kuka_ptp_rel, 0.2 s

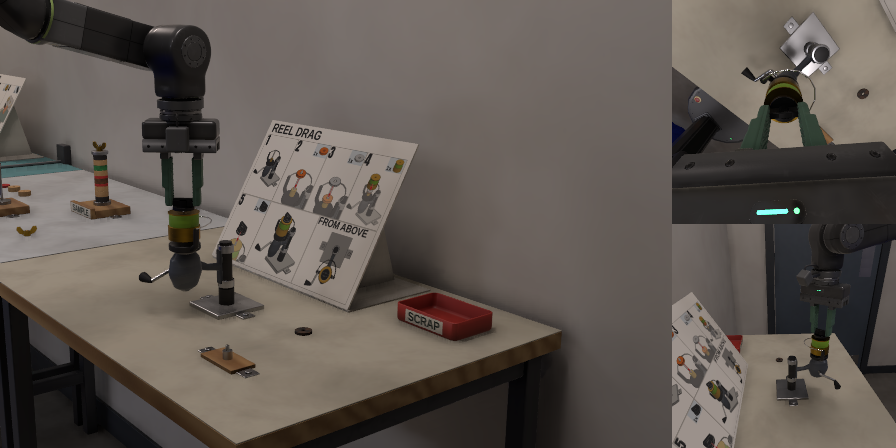R joints -28 44 60 0 76 -41, 619 228 195, 0 0 -100, 93 -36 0, 31. Torso joints 488. Camera 365 -1087 469, 35 91 -23, 93 -36 1

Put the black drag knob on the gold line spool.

PTP_REL {A1 0.01, A2 0.02, A3 -0.03, A4 0.06, A5 0.07, A6 20.80}
GRIP(0.8)
